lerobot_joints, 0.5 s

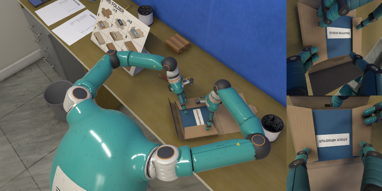R joints 108 75 -74 108 104 -76 10, 493 -169 53, -7 23 -97, 69 71 12, 126, tips 0 -74 146, 12 73 147, -12 74 146. L joints 101 42 -57 101 -87 76 -59, 466 -70 67, -12 -48 -87, -70 -58 42, 79, tips 0 48 146, 12 -48 147, -12 -47 146. Torso joints 330. Base. Camera -272 -508 1302, 43 42 -80, 62 -78 -7
{"right_j1.pos": 108.4, "right_j2.pos": 74.8, "right_j3.pos": -74.3, "right_j4.pos": 108.3, "right_j5.pos": 104.4, "right_j6.pos": -76.0, "right_j7.pos": 10.4, "right_grip.pos": 100, "right_thumb_x.pos": 0.0, "right_thumb_y.pos": -74.2, "right_thumb_z.pos": 145.8, "right_index_x.pos": 11.5, "right_index_y.pos": 73.5, "right_index_z.pos": 147.1, "right_middle_x.pos": -11.5, "right_middle_y.pos": 73.9, "right_middle_z.pos": 146.3, "left_j1.pos": 101.3, "left_j2.pos": 41.9, "left_j3.pos": -57.2, "left_j4.pos": 100.5, "left_j5.pos": -86.8, "left_j6.pos": 75.6, "left_j7.pos": -59.2, "left_grip.pos": 62, "left_thumb_x.pos": 0.0, "left_thumb_y.pos": 48.2, "left_thumb_z.pos": 145.7, "left_index_x.pos": 11.5, "left_index_y.pos": -48.0, "left_index_z.pos": 146.9, "left_middle_x.pos": -11.5, "left_middle_y.pos": -47.4, "left_middle_z.pos": 146.1, "t1.pos": 329.9, "forward.pos": 0.0, "left.pos": 0.0, "turn_left.pos": 0.0}

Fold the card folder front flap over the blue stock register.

{"right_j1.pos": 107.5, "right_j2.pos": 75.2, "right_j3.pos": -74.4, "right_j4.pos": 109.1, "right_j5.pos": 103.9, "right_j6.pos": -75.2, "right_j7.pos": 10.5, "right_grip.pos": 100, "right_thumb_x.pos": 0.0, "right_thumb_y.pos": -75.7, "right_thumb_z.pos": 145.3, "right_index_x.pos": 11.5, "right_index_y.pos": 74.0, "right_index_z.pos": 146.3, "right_middle_x.pos": -11.5, "right_middle_y.pos": 74.0, "right_middle_z.pos": 146.2, "left_j1.pos": 101.2, "left_j2.pos": 41.9, "left_j3.pos": -57.2, "left_j4.pos": 100.4, "left_j5.pos": -86.7, "left_j6.pos": 75.5, "left_j7.pos": -59.3, "left_grip.pos": 63, "left_thumb_x.pos": 0.0, "left_thumb_y.pos": 47.6, "left_thumb_z.pos": 145.7, "left_index_x.pos": 11.5, "left_index_y.pos": -48.5, "left_index_z.pos": 147.2, "left_middle_x.pos": -11.5, "left_middle_y.pos": -48.3, "left_middle_z.pos": 146.8, "t1.pos": 329.9, "forward.pos": 0.1, "left.pos": 0.0, "turn_left.pos": 0.0}
